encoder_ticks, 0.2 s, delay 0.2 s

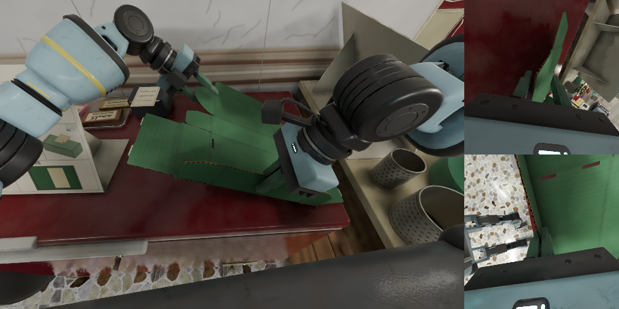R joints 128 52 -86 139 99 -64 2, 354 -91 132, 4 48 -87, 100 -9 0, 3. L joints 116 15 -73 57 113 -77 35, 636 -4 143, -8 -67 -74, -4 -74 67, 40. Torso joints 355. Base. Head -8 52. Camera 206 -11 427, 61 -9 -79, -14 -99 0
3501,2639,1066,3624,3172,1322,2074,3,3372,2215,1214,2693,3331,1175,2450,40,355,0,0,2048,1956,2640

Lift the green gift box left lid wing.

3498,2643,1067,3625,3173,1327,2072,0,3375,2211,1215,2691,3331,1173,2453,0,355,0,0,2048,1955,2640
